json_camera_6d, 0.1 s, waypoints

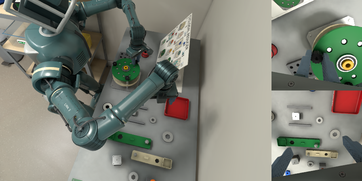R 88 49 694, -4 51 86, 100 -3 6, 110. L 0 -173 975, -4 51 86, -75 56 -36, 24. Base. Camera 883, 3 -51 -86
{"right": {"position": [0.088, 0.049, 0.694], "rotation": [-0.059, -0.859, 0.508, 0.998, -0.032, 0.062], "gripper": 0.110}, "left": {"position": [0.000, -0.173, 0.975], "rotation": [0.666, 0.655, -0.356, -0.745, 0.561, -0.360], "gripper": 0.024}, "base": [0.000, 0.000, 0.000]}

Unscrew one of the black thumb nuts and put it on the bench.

{"right": {"position": [0.088, 0.049, 0.694], "rotation": [-0.071, -0.858, 0.508, 0.997, -0.043, 0.066], "gripper": 0.110}, "left": {"position": [0.000, -0.173, 0.974], "rotation": [0.837, 0.486, -0.251, -0.546, 0.712, -0.441], "gripper": 0.018}, "base": [0.000, 0.000, 0.000]}
